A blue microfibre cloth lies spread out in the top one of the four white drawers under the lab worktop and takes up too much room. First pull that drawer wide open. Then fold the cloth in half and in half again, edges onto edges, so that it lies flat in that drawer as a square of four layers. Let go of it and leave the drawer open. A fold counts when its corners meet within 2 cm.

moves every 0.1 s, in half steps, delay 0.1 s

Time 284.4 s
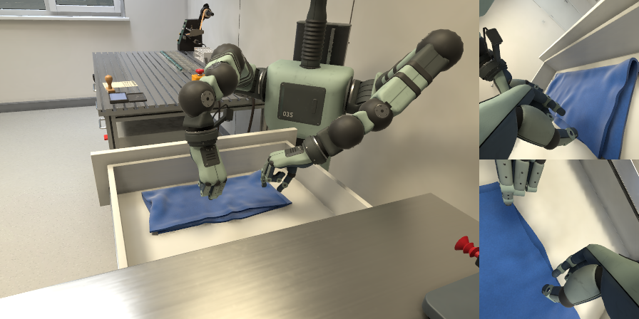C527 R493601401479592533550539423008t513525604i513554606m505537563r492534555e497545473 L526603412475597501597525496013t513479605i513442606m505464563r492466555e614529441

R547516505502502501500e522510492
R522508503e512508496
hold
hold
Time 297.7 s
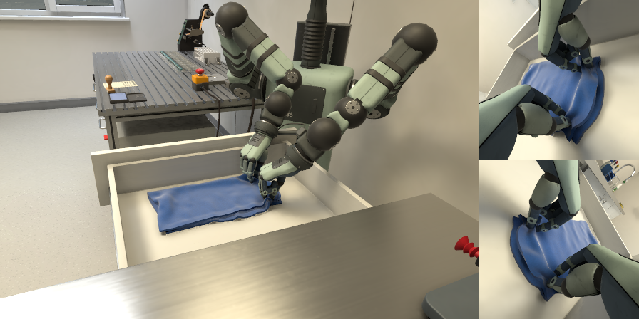C527 R517614438500600500435500424000t512536604i513551605m505537558r492534551e498522490 L526614416500600500600500492000t513462604i513448605m505463556r492466550e600527443

R500506500m500500497r500500498 L499508502m500500498r500499498
Rr500501498 Lm500499498
R500506500m500500498r500501498 L501506504
Rm500500498 Lr500499499
Rm500500498r500501499
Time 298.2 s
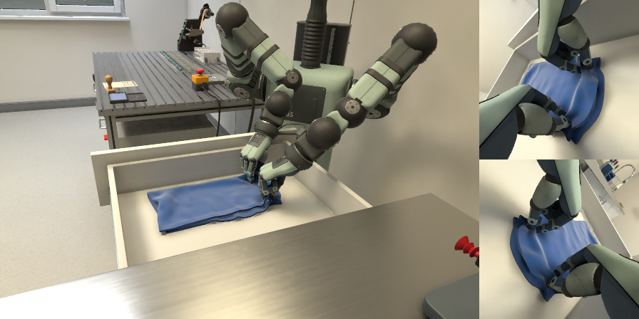C527 R517614438500600500435500424000t512536604i513551605m505537555r492535548e498522490 L526614416500600499600500492000t512462604i513448605m505463553r492465548e600527444

Rm500501498
Rr500501499
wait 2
R502490501 L501492503
R502472501 L501474503
R502458501 L502458501
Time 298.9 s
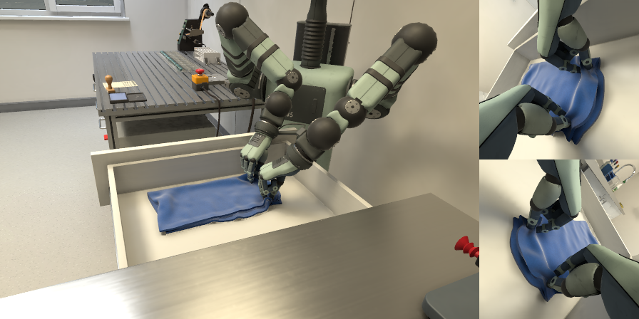C527 R517613438500600500435500424000t512537604i513551605m505538553r492536547e498522490 L526613416500600500600500492000t512462604i513448605m505462553r492464547e601526444

R503450503 L503450503
R503456503 L503454503
R502466501 L502466501
R500480500 L500482500
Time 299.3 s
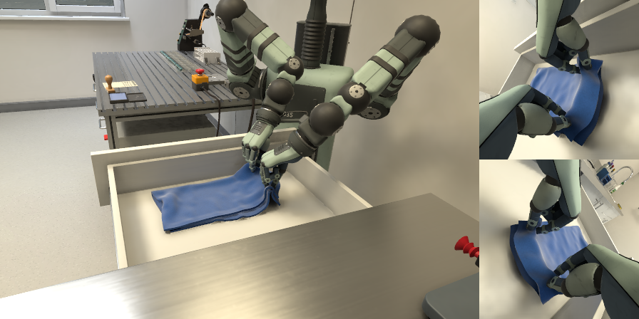C527 R518604438500600500435500424000t512537604i513551605m505538553r492536547e498517495 L526604416500600500600500492000t512462604i513448605m505462553r492464547e603522447

hold
hold
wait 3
R500502500
hold
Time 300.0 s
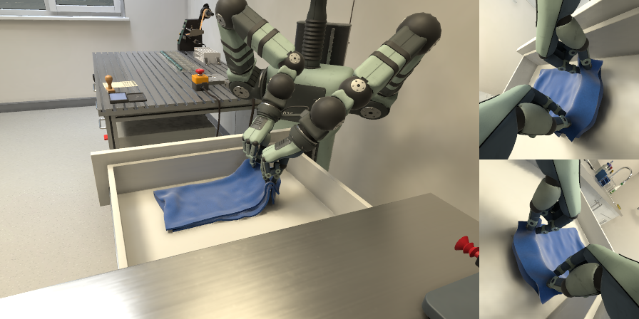C527 R518602438500600500435500424000t512537604i513551605m505538553r492536547e498516496 L526602416500600500600500492000t512462604i513448605m505462553r492464547e603522448

hold
hold
hold
R498482499 L498482499
R495464496 L496464494
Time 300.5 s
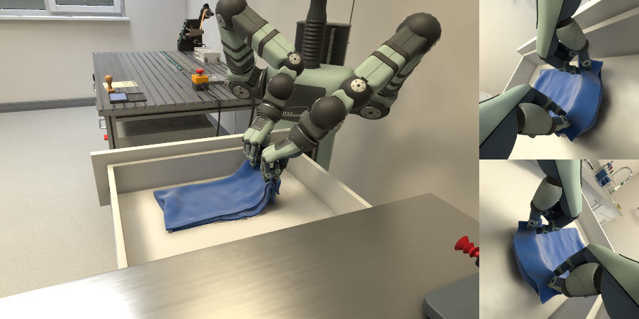C527 R518602437500600500435500424000t512537604i513551605m505538553r492536547e498517496 L526602416500600500600500492000t512462604i513448605m505462553r492464547e603522448

R493446496 L494446494
R491438495 L492438493
R489436494 L490434492
R492440493 L491440490
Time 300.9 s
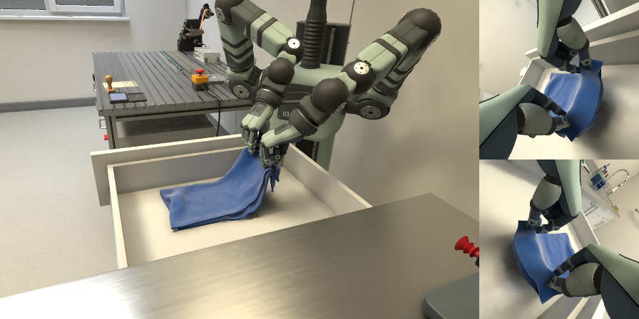C527 R516591436500600500435500424000t512537604i513551605m505538553r492536547e497513501 L525591414500600500600500492000t512462604i513448605m505462553r492464547e604519450

R494452494 L494452494
R495466496 L495466496
R497482501 L498480499
R499492502
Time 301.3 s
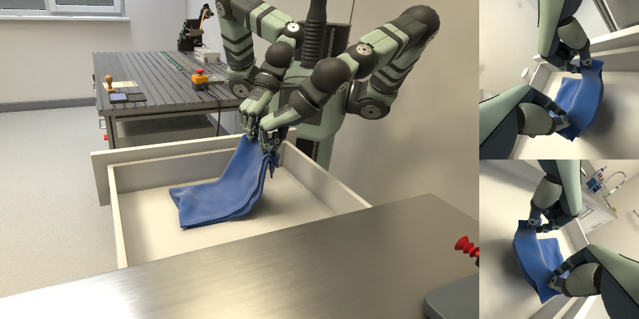C527 R515582434500600500435500424000t512537604i513551605m505538553r492536547e497511505 L523582413500600500600500492000t512462604i513448605m505462553r492464547e604518452

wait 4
L499500502
hold
L499500502
L501500503
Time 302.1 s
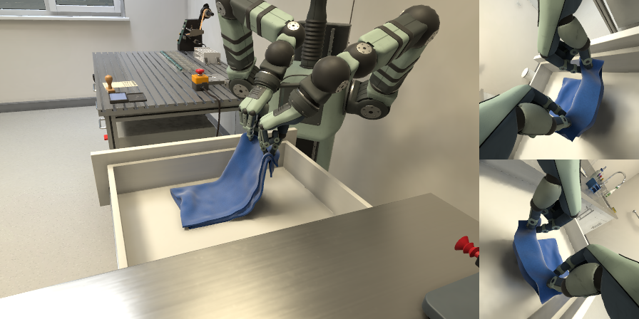C527 R515582434500600500435500424000t512537604i513551605m505538553r492536547e497510506 L523582413500600500600500492000t512462604i513448605m505462553r492464547e604518452

hold
hold
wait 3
R484504497 L484502497
R465508490e472512490 L469506492
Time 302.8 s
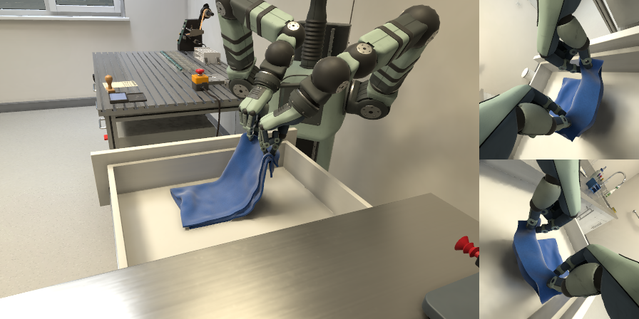C527 R515582434500600500435500424000t512537604i513551605m505538553r492536547e497510506 L523582413500600500600500492000t512462604i513448605m505462553r492464547e604518452

R448516485 L452514486
R441522482 L444522483
R444530485 L448532485
R454538487 L456538487
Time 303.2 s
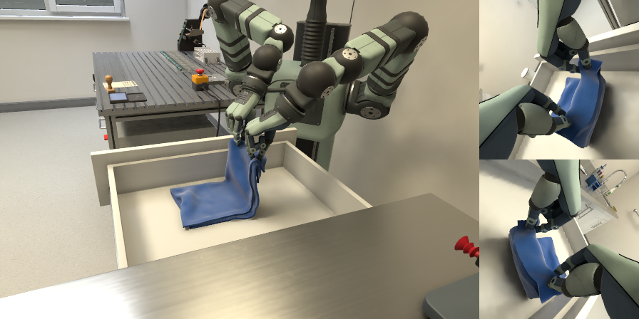C527 R505585431500600500435500424000t512537604i513551605m505538553r492536547e491513504 L515585410500600500600500492000t512462604i513448605m505462553r492464547e596522449

R461544489 L461542489
R466544489 L466544489
R471536492 L472536490
R479526495 L481526494
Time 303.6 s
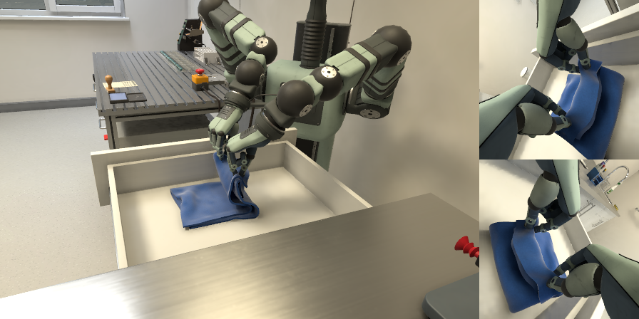C527 R496594428500600500435500424000t512537604i513551605m505538553r492536547e485517501 L506594407500600500600500492000t512462604i513448605m505462553r492464547e587529445

R490514499 L492512499
hold
hold
R501498503 L502498501
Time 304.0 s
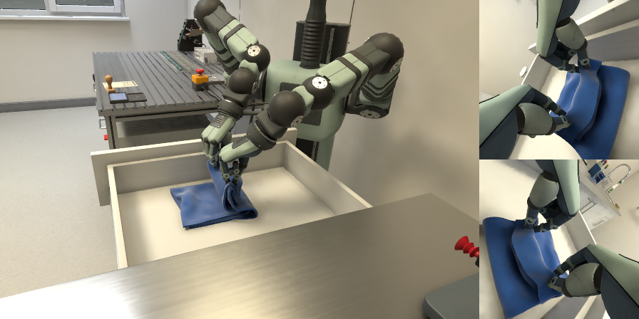C527 R493597427500600500435500424000t512537604i513551605m505538553r492536547e483519500 L503597406500600500600500492000t512462604i513448605m505462553r492464547e584532444

hold
hold
hold
R491508497 L494510498
R480520491 L487522496
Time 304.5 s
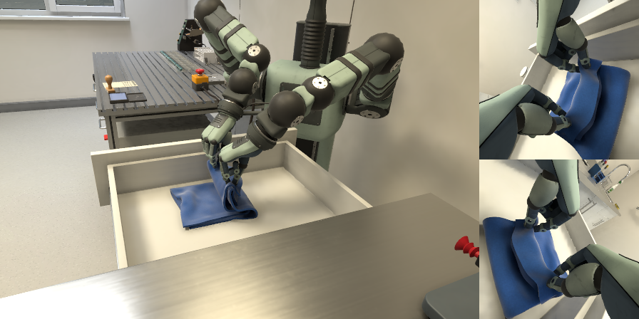C527 R493597427500600500435500424000t512537604i513551605m505538553r492536547e483519500 L503597406500600500600500492000t512462604i513448605m505462553r492464547e584532444

R472530489 L481532494502500501500
R475534492 L479534493
R483532494498500499500 L483534494
R488528498 L491528497
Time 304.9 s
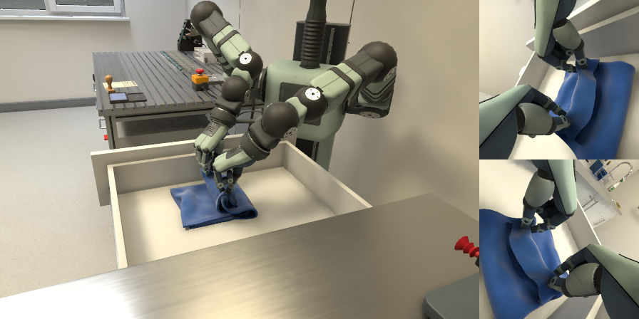C527 R489603425500600500435500424000t512537604i513551605m505538553r492536547e480522498 L499603404500600501600500492000t512462604i513448605m505462553r492464547e580538442

R494516500 L496516499
hold
hold
hold
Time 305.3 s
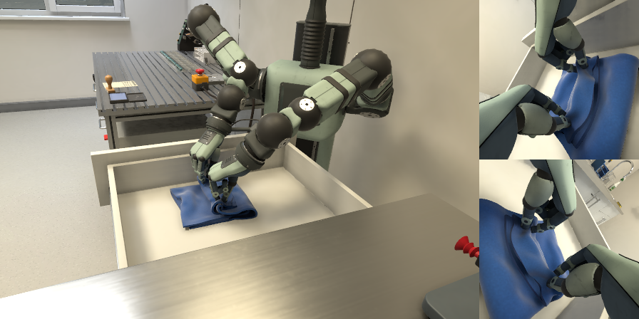C527 R487607424500600500435500424000t512537604i513551605m505538553r492536547e479524496 L498607404500600501600500492000t512462604i513448605m505462553r492464547e578541441

hold
R502498501
R504498501 L504498501
hold
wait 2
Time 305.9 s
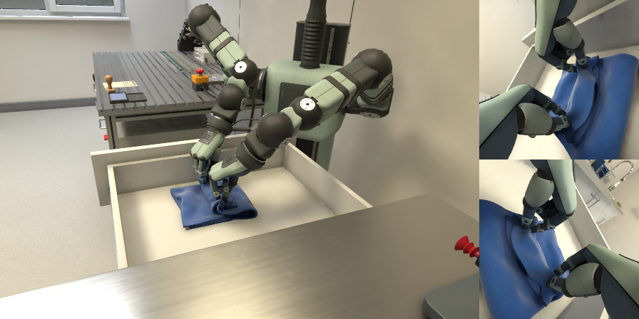C527 R487607424500600500435500424000t512537604i513551605m505538553r492536547e479524496 L498607403500600500600500492000t512462604i513448605m505462553r492464547e579541441

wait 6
Rt505531481i507468482m500499501r500500501 Lt505469481i507533482m500500501
Rt502510494i502486494m500500503r500499504 Lt502491495i503515494m500502503r500501503
Rt501482500i500510500m500497506 Lt500520501i500491500m500501505r500500506
Rt501472500i500519500m500499508r500498506 Lt500529500i499482500m500500508r500502508
Rt501470500i500523500r500499506 Lt499531499i498478500
Rt500481500i500515500 Lt500520499i499485500m500500505
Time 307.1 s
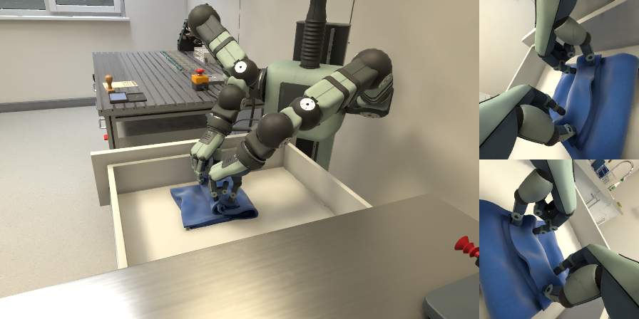C527 R487607424500600500435500424018t513519605i513563605m505536559r492534552e479524496 L498607403500600500600500492018t513481605i513437606m505464559r492465554e579541441

Rt500493500i500505500m500500502 Lt500507499i500495499
Rt499500500i500499500 Li500501500
Rm500500501
Lt500499500
Rt500501500
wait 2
R502478501 L501476503
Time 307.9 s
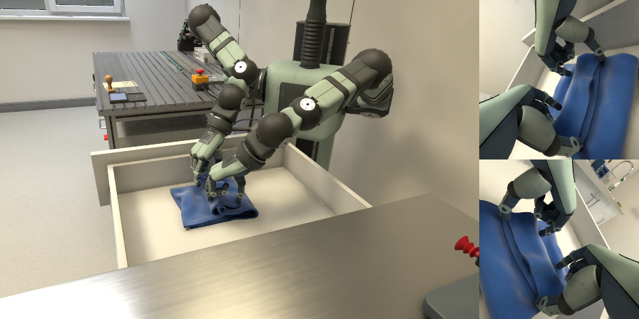C527 R487607424500600500435500424033t513508604i513571605m505536562r492534556e479524496 L498607403500600500600500492033t513492604i512429605m505464563r492466555e579541441

R504460501 L503458503
R509454505 L509452505
R514464509 L515462507
R511478506 L511476506
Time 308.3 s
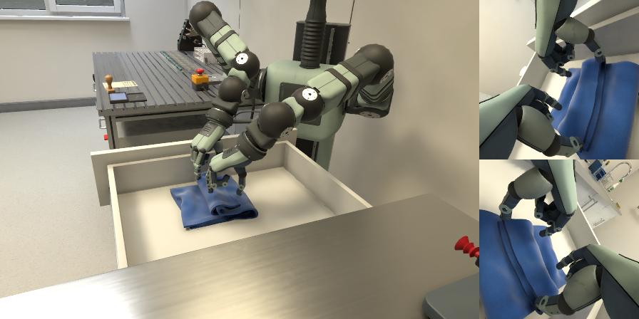C527 R488601425500600499435500424033t513508604i513571605m505536562r492534556e480521499 L498601404500600500600500492033t513492604i512430605m505464563r492466555e580537442

L506490502
hold
hold
R505500504497500508500 L504502506496500507500
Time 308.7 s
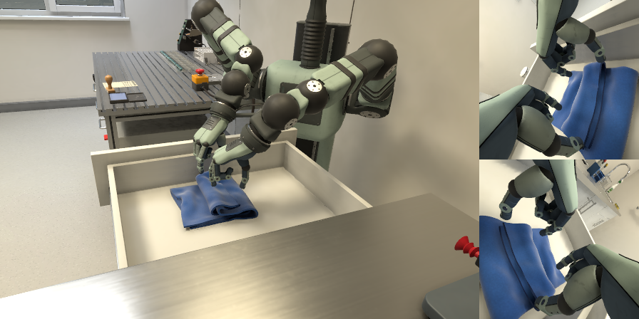C527 R489598425500600500435500424033t513508604i513571605m505536562r492534556e481520500 L500598404500600500600500492033t513492604i512430605m505464563r492466555e581536443

R509502505495500515500 L508504509492500516500
R513506506490500524500e532500479 L513506511489500526500
R515508507487500532500 L516508510487500532500
R516510508487500533500 L517512512487500533500e554498482
